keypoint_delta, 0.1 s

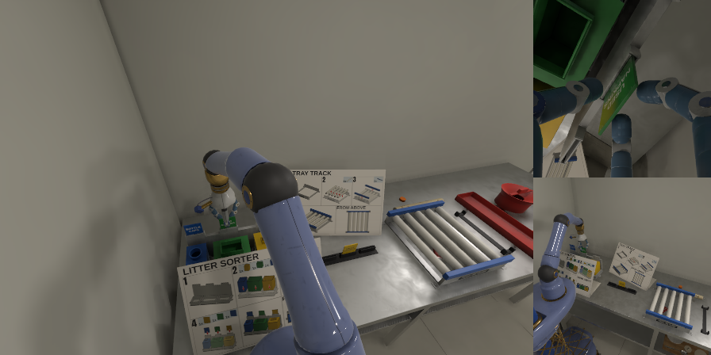R -149 620 553, 1 100 1, -26 0 97, 31, tips 0 -27 145, 19 12 145, -19 10 145. Base. Camera 828, 0 61 79, 100 0 0

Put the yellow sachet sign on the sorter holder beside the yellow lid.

R500500500502500494498500506t500500501i505501501m496502501
